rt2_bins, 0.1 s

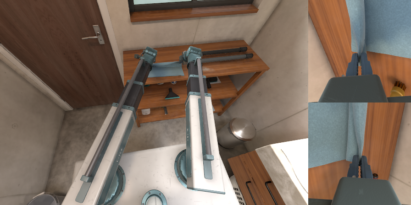R 754 -322 927, 64 0 -76, 76 -5 64, 4. L 775 -81 920, 61 0 -79, -79 13 -60, 5. Camera 30 -11 1557, 53 -8 -85, -15 -99 0

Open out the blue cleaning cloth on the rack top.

0 143 128 131 127 124 131 255 141 128 133 125 122 130 232
